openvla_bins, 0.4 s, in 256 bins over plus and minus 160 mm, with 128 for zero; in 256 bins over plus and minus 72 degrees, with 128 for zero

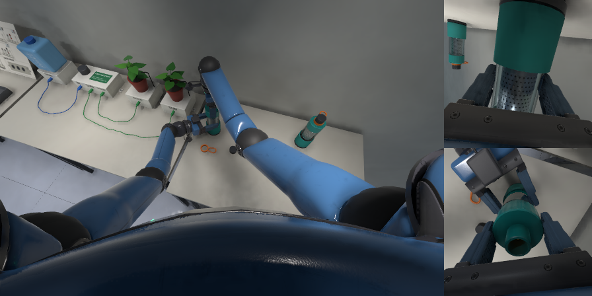R -47 -184 833, -1 45 89, -14 -88 45, 68. L -48 -143 914, 87 -30 38, -45 -80 40, 66. Base. Camera 850, 0 -45 -90

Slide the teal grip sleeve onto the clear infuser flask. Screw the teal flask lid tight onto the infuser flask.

128 128 128 128 134 139 168 128 128 128 128 128 128 151 128 128 128
